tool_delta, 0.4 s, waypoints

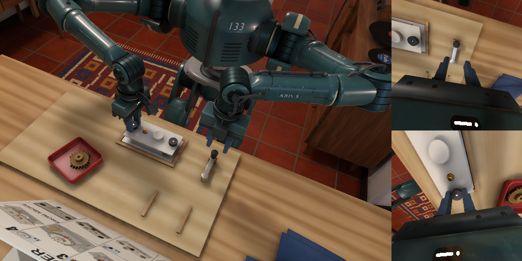R -113 677 566, 0 100 0, -50 0 -87, 25. L 125 606 457, 0 100 0, 92 0 -39, 35. Base. Camera 737, 8 77 63, 99 -11 0

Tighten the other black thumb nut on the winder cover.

R501499499500500539475 L500500500500500500500 B500500500
